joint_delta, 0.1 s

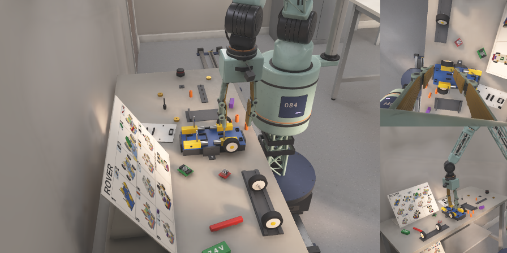R joints 36 24 123 -2 34 -35, 510 -358 146, -2 -1 -100, 1 -100 1, 71. Torso joints 104. Base. Camera 1445 -585 798, -81 6 -58, 9 100 -3

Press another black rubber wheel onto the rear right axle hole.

R469533451518510515500 B500500500
